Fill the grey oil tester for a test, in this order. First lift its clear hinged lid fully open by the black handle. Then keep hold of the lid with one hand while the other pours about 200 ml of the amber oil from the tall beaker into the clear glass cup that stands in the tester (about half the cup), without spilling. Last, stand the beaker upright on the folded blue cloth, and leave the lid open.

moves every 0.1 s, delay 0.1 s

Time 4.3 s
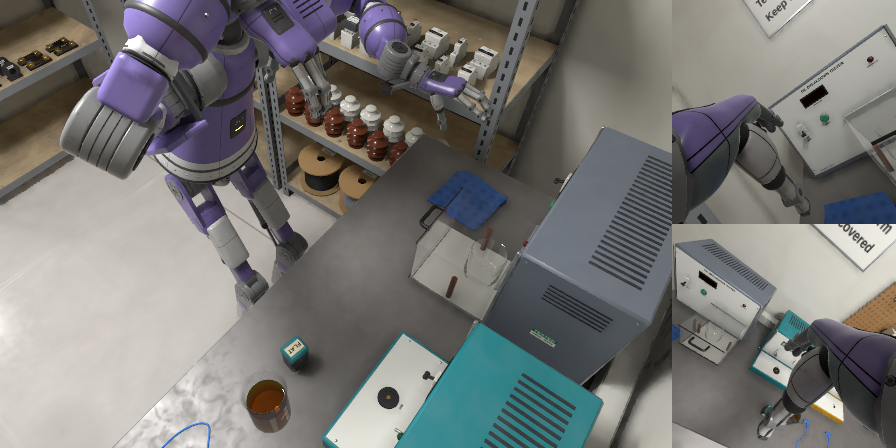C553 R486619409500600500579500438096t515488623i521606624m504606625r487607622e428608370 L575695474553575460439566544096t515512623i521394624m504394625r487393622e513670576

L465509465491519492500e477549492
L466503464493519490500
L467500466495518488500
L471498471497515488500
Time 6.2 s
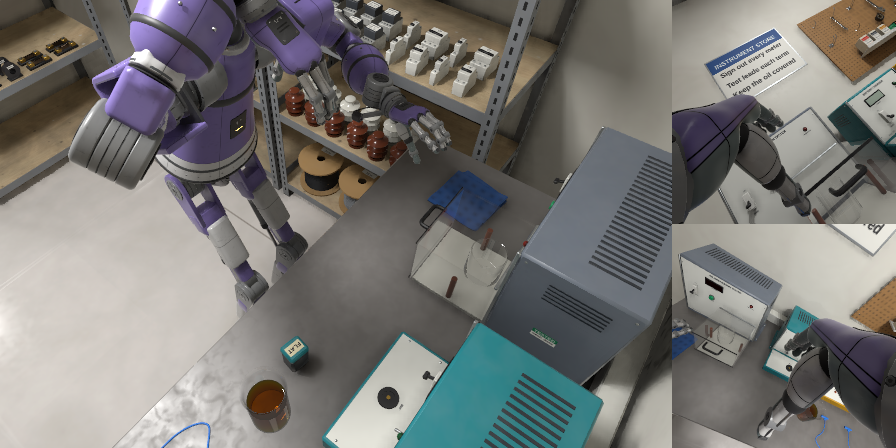C553 R490622412504599517576508435096t515488623i521606624m504606625r487607622e431613368 L553695451547556432477582552096t515512623i521394624m504394625r487393622e505693568

R512511510521507498500e506520492
R512511511524508498500e508524492
R513511513527510499500e508526492
R513509513529511501500e508530492
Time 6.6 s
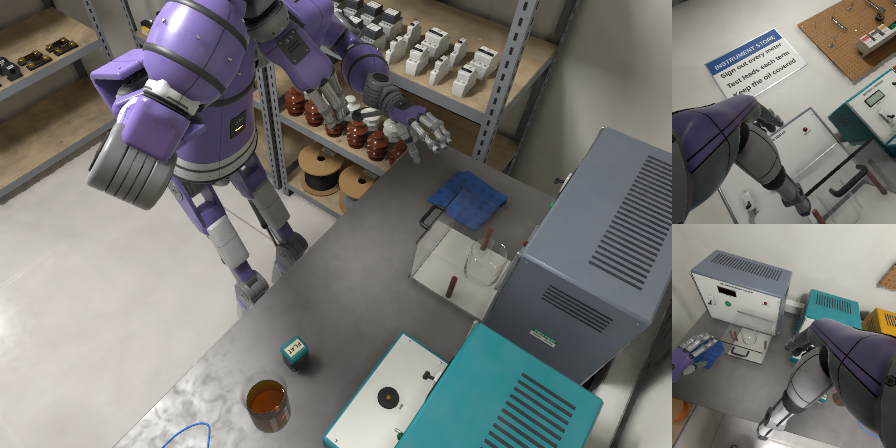C553 R495627418510588546569527433096t515488623i521606624m504606625r487607622e434623365 L553695451547556432477582552096t515512623i521394624m504394625r487393622e505693568

R513508512532513503500e507533492
R513506511534515504500e505535493
R513507508536516506500e504539494
R512505506539517509500e502541495
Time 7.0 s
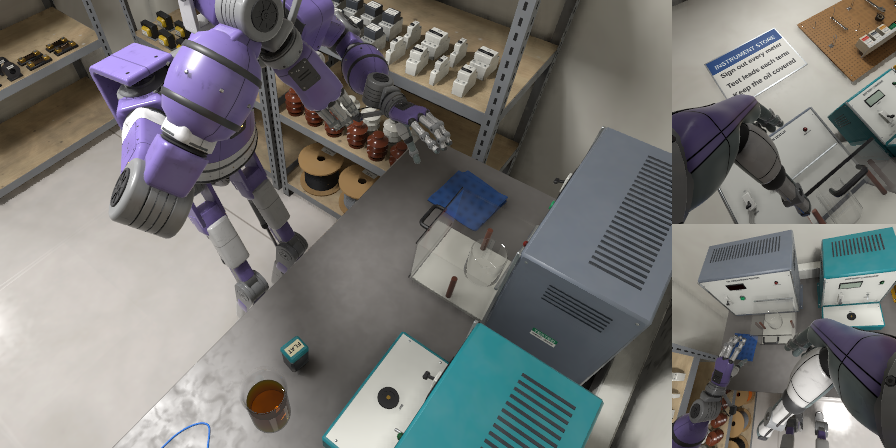C553 R501629424520558579554561442096t515488623i521606624m504606625r487607622e437637362 L553695451547556432477582552096t515512623i521394624m504394625r487393622e504693568

R512505502541519512500e500543497
R512503498541519514500e497544499
R511503494544520517500e494545501
R511505489545519520500e491546503
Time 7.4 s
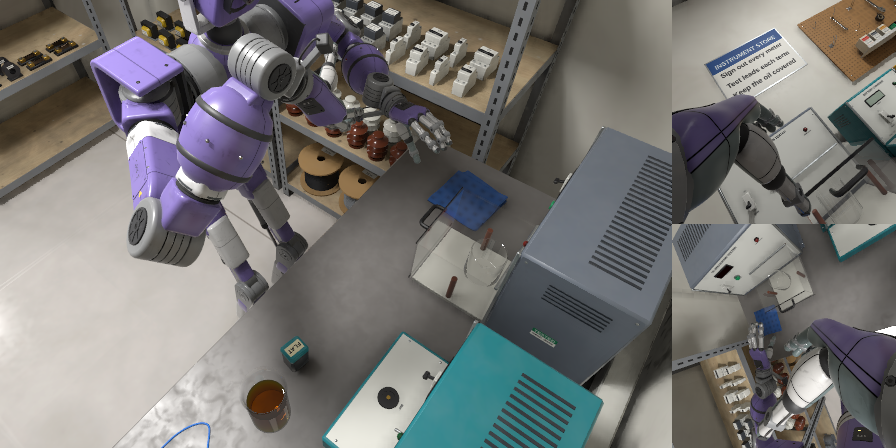C553 R507628425538510592528594479096t515488623i521606624m504606625r487607622e436656361 L553695451547556432477582552096t515512623i521394624m504394625r487393622e504693568

R510507484546519523500e489546505
R510509479548518526500e486547508
R508512474549517527500e482547511
R506514470548516528500e479544513
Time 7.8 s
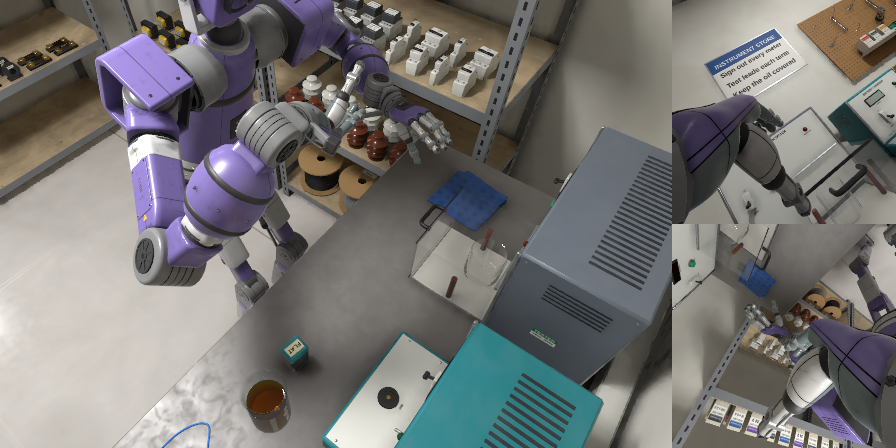C553 R512630417566470569496591542096t515488623i521606624m504606625r487607622e430676364 L553696451547556432477582552096t515512623i521394624m504394625r487393622e504693568

R504520466550515530500e475543516
R501524464551513530500e472540518
R498528461552512530500e469538521
R495531460552510528500e468534522
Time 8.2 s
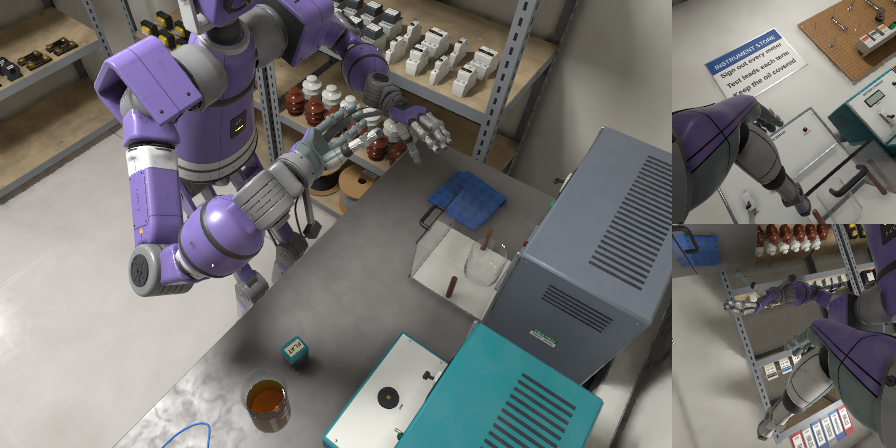C553 R514638401591469528483533593096t515488623i521606624m504606625r487607622e418692372 L553695451547556432477582552096t515512623i521394624m504394625r487393622e504693568

R491535460553509527500e465531524
R488537461552508526500e464526525
R484538461552507523500e464521525
R480539462551507521500e462517526
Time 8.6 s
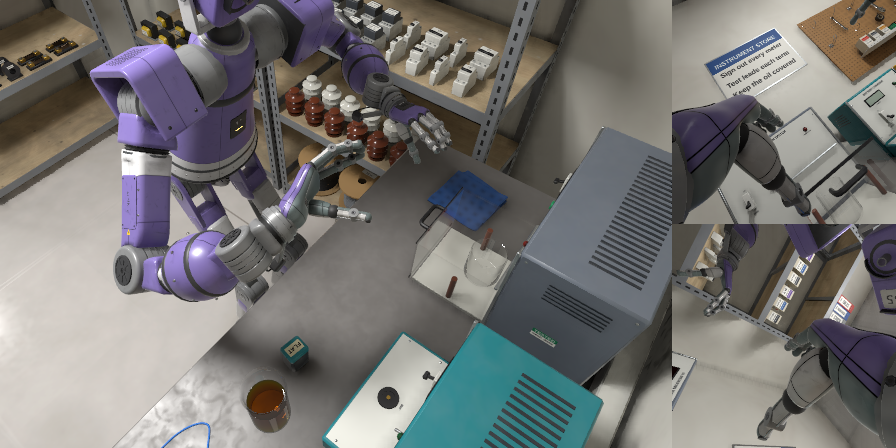C553 R510654382600497501498453588096t515488623i521606624m504606625r487607622e403704382 L553695451547556432477582552096t515512623i521394624m504394625r487393622e504693568

R476541463551507519500e462513527
R473538466548507515500e463509526
R471539467548508513500e463506527
R469534472544508510500e465502525
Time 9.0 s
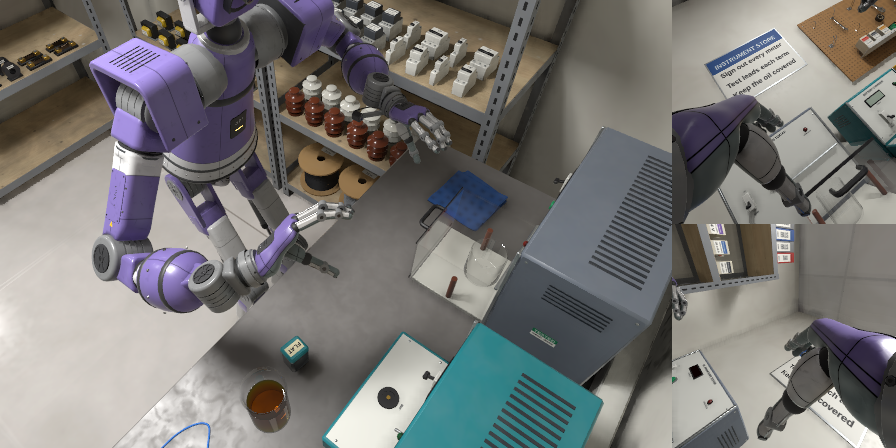C553 R499672367597524499523409534096t515488623i521606624m504606625r487607622e387708393 L553696451547556432477582552096t515512623i521394624m504394625r487393622e504693568

R467530478541508507500e465498525
R467525484536507505500e467496524
R469519489531506503500
R470517491529506502500
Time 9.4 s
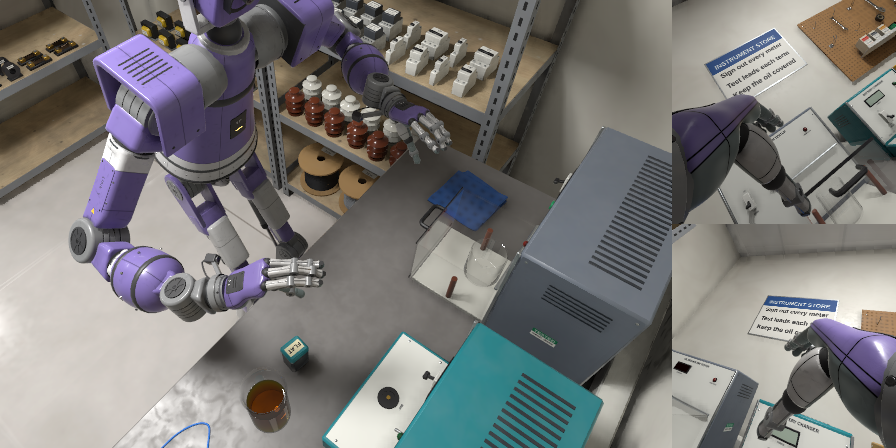C553 R485684358594532506533409476096t515488623i521606624m504606625r487607622e373706403 L553695451547556432477582552096t515512623i521394624m504394625r487393622e504693568

R471515492527507501500
R473513493524507500500
R475511494522506500500e481491518
R478509495519506500500
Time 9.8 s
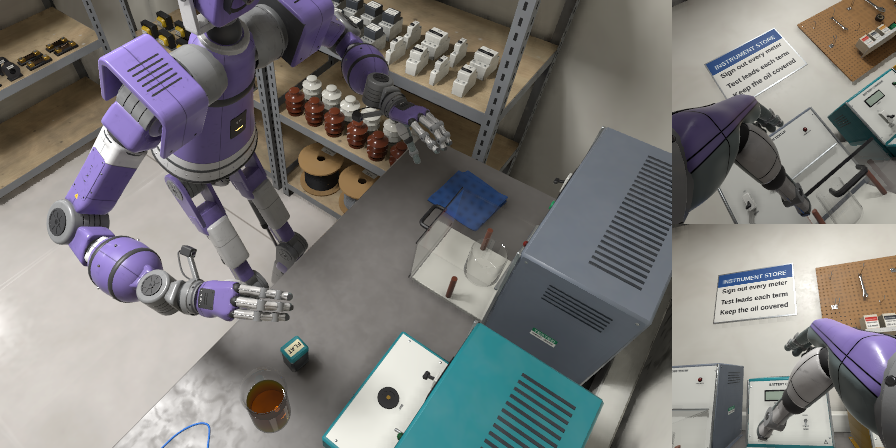C553 R473691355595530509529425440096t515488623i521606624m504606625r487607622e363702411 L553695451547556432477582552096t515512623i521394624m504394625r487393622e504693568

R479508495517506500500
R482507496515505500500
R484506497512504499500
R487505497510503499500
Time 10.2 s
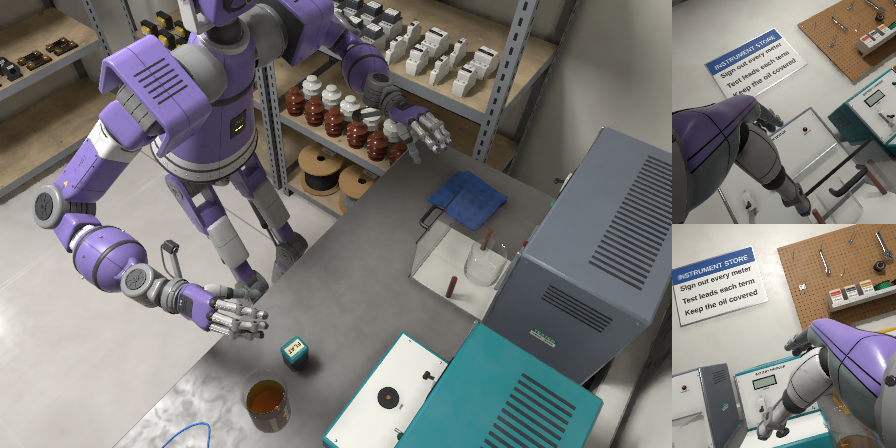C553 R465694353596528508524442422096t515488623i521606624m504606625r487607622e357697416 L553695451547556432477582552096t515512623i521394624m504394625r487393622e504693568

R490504498508503500500
R493503498506502500500
R495501499504501500500
R497501499502501500500
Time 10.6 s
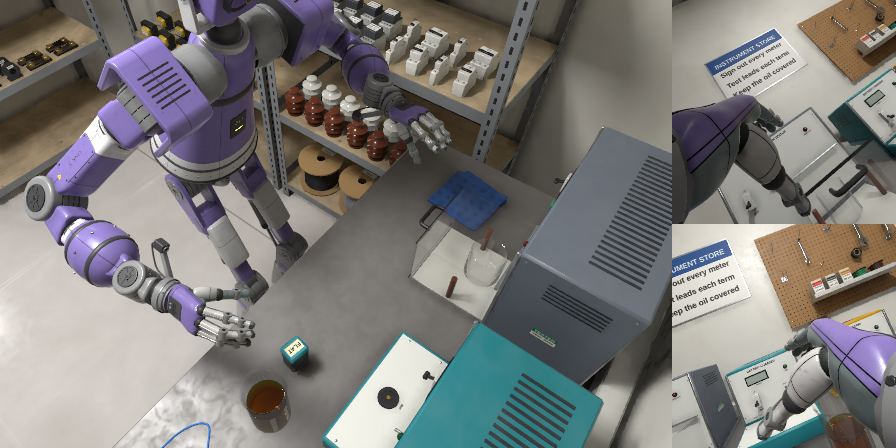C553 R461695352596526508520451415096t515488623i521606624m504606625r487607622e354695417 L553695451547556432477582552096t515512623i521394624m504394625r487393622e504693568

hold
hold
hold
R500504500 L500504500e496507499
